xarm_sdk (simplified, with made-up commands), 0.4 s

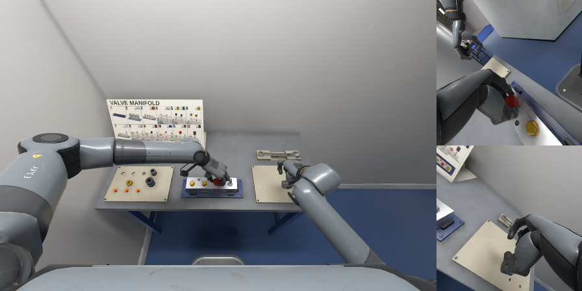R 432 -271 147, -1 0 -100, 100 1 -1, 16, tips 17 24 107, 26 69 109, 6 44 75, -13 40 66. L 449 6 88, 1 0 -100, 25 97 0, 26, tips 18 -25 123, 25 -68 125, 6 -67 124, -14 -42 56. Base. Head 0 52. Camera 124 -1 753, 62 0 -78, 0 -100 0
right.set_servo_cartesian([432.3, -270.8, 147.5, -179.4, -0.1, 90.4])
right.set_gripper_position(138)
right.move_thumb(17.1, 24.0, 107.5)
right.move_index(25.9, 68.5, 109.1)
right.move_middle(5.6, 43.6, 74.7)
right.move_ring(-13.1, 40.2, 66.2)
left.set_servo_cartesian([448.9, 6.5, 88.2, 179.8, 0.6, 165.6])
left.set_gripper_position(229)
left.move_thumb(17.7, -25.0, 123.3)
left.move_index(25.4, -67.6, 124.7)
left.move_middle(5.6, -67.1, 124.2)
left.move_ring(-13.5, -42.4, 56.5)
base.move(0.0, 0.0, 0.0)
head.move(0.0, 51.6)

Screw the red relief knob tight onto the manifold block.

right.set_servo_cartesian([433.0, -270.1, 147.4, -179.3, -0.1, 90.4])
right.set_gripper_position(143)
right.move_thumb(17.1, 23.9, 107.5)
right.move_index(26.1, 68.6, 109.1)
right.move_middle(5.6, 43.6, 73.9)
right.move_ring(-13.3, 40.2, 66.3)
left.set_servo_cartesian([450.2, 8.4, 86.2, 179.7, 0.2, 120.1])
left.set_gripper_position(95)
left.move_thumb(16.8, -37.0, 120.3)
left.move_index(25.4, -60.5, 122.7)
left.move_middle(5.6, -60.9, 122.5)
left.move_ring(-13.3, -41.7, 56.9)
head.move(0.1, 51.5)
